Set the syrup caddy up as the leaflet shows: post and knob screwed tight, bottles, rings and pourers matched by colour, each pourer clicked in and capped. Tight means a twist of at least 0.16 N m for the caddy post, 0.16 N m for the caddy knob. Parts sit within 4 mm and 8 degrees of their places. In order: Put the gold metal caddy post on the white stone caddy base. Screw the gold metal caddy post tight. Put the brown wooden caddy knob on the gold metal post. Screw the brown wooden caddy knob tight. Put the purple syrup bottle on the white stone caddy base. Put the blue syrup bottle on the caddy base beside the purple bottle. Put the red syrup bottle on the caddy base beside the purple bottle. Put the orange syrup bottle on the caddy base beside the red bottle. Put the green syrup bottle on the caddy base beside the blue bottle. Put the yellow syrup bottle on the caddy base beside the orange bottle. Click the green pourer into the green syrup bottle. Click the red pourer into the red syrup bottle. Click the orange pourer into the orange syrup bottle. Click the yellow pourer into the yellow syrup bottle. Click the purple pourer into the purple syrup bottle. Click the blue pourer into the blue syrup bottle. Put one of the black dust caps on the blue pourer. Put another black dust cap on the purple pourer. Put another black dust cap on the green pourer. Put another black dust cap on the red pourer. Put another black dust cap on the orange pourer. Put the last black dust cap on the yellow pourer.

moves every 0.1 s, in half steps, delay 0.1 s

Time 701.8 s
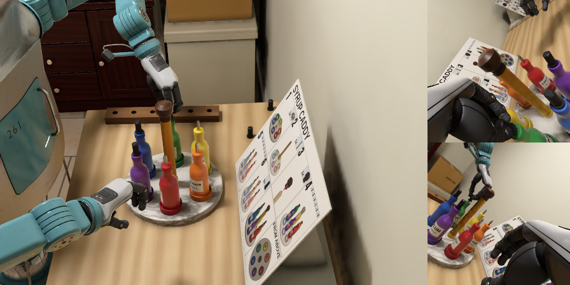C539 R453705449524591533555459573030t515524624i524569625m506569625e373662372 L465707535507600498433506574005t516464624i524444625m506444625e431653626

L502512501
L500512500
L500510500
L499510502
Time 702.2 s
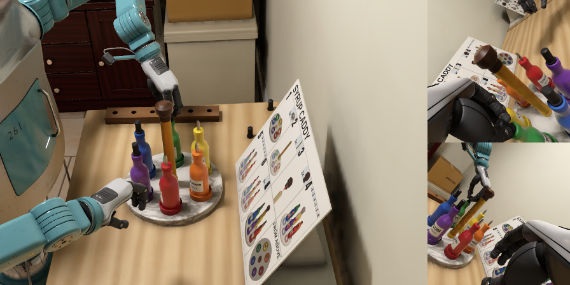C539 R453705449524591533555459573030t515524624i524569625m506569625e373662372 L466708535508600498433507574004t515464624i524444625m506444625e431653625

L501510503500500500500
hold
hold
L500510500t501487496i498506498m499506498
L500512500t502482493i498509497m499508496
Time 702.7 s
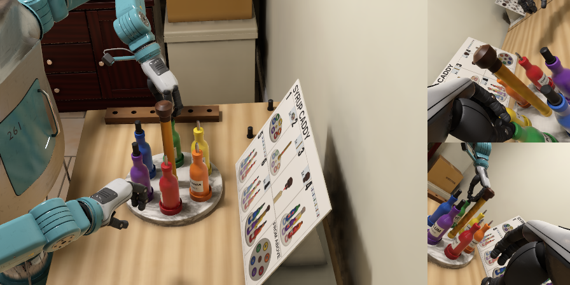C539 R453705449524591533555459573030t515524624i524569625m506569625e373662372 L466709535508600497434507574004t515464624i524444625m506444625e431653626

L501514503t502481492i498509496m499509496
L501514503
L499514502
L499514502
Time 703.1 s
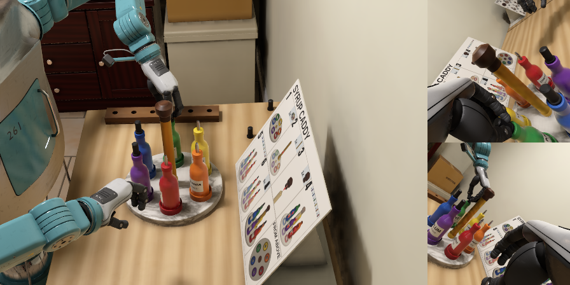C539 R453705449524591533555459573030t515524624i524569625m506569625e373662372 L466709535508600497434508574003t515462624i524445625m505445625e431653626

hold
hold
L502512501
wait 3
L499514502
L499516502
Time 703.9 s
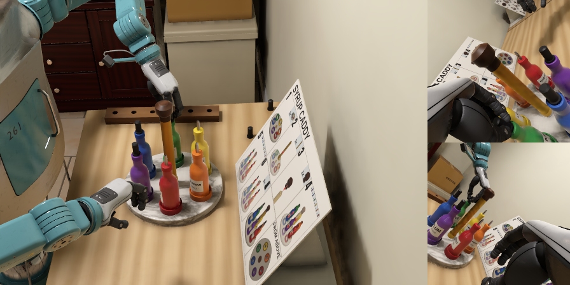C539 R453705449524591533555459573030t515524624i524569625m506569625e373662372 L466710535508600497434508574003t515462623i524445625m505445624e431654625

L499518502
L499518502
L501518503
L501518503
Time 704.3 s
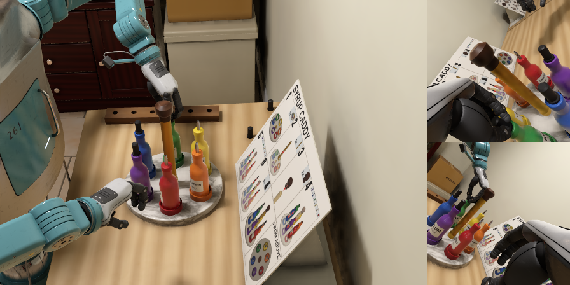C539 R453705449524591533555459573030t515524624i524569625m506569625e373662372 L466711535509600497434508574003t515462623i524445625m505445624e431654625

hold
hold
L500514504t502484494m501506498
L500510504t502485495i498508497
L501508503t502487496i498507498m500505499
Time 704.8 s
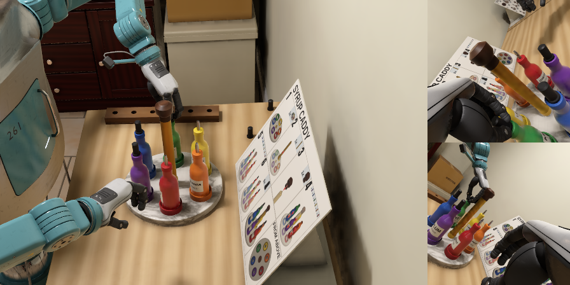C539 R453705449524591533555459573030t515524624i524569625m506569625e373662372 L466711535509600497434508574003t515463623i524445625m506445624e431654626

L499504502
L499502502t501488496m500505498
L499498502
L501496503
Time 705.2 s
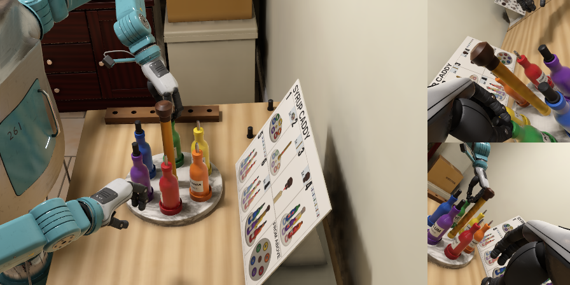C539 R453705449524591533555459573030t515524624i524569625m506569625e373662372 L466710535508600498434507574004t515463624i524444625m506444625e431654626

L502494501t501491497i498506498m500504498
Lt501493498i498505498m500503499
hold
L500498500
